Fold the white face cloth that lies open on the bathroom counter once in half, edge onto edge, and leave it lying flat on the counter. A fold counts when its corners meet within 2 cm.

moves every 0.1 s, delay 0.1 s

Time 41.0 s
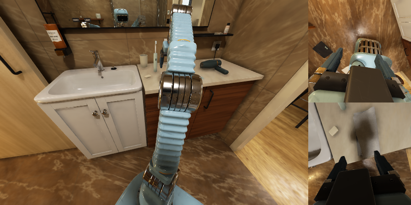C538 R522550399495591541599500511081e515534305 L376571247500600500553500585094e425536189

R514515503498500500482
R516518504
R517519504498500500480
R517519504
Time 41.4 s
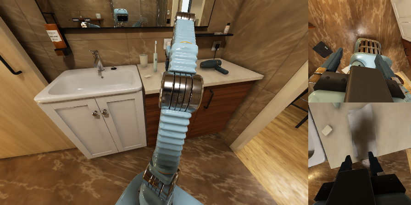C538 R527557400495592538599500511049e516534306 L376571247500600500553500585094e425536189

R517518505498500499483
R516517505
R516516504499500499491
R514513503499500500500
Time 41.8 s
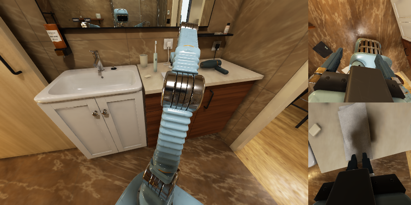C538 R534565402496593536599500511018e518535308 L376571247500600500553500585094e425536189

R512511503499500500500
R508507502499500500500
R505504501
R503501500
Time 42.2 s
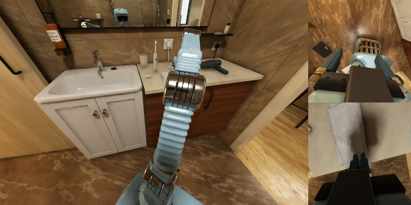C538 R538570404496594535599500511009e519536309 L376571247500600500553500585094e425536189

R501499499500500500503
R500498499500500500503
R500498499500500500503
R501499499500500500495
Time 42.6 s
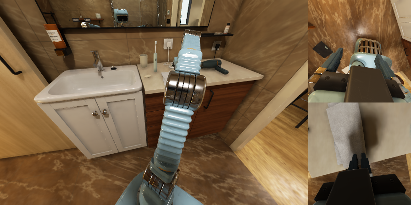C538 R539570404496594534599500511012e519536310 L376571247500600500553500585094e425536189

hold
R500498499
hold
R500498499
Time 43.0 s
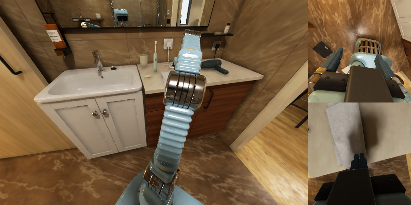C538 R539571404496594534599500511004e520536310 L376571247500600500553500585094e425536189

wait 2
R501499499
R501500499
R501503499
R500506498
R500508498
